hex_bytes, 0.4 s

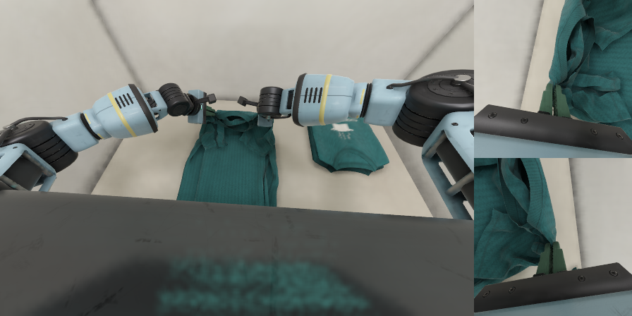R 104 454 494, 4 78 63, 6 -63 78, 3. L -105 454 509, 38 73 57, -5 63 -77, 4. Base. Camera 1374, 0 85 53, 100 0 0

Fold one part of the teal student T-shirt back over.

7F97F9A7E8FA7FD804FFF72B80AA4C70E7FA7A4FFF800800800
